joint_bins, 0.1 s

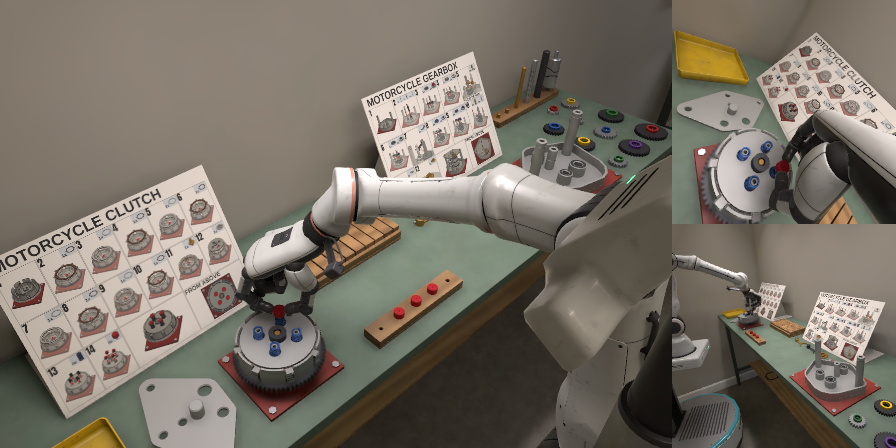R joints -22 4 113 25 46 -75, 517 297 944, -1 -1 -100, 47 88 -1, 8, tips 24 45 154, 25 84 156, 9 64 89, -14 61 79, -31 60 72. Torso joints 415. Base. Camera -198 437 1727, 74 -26 -63, -34 -94 -1

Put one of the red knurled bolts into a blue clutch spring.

128 128 128 128 128 128 19 128 126 128 128 128 128 128 128 128 128 128 128 128 128 128 128 128 128 128
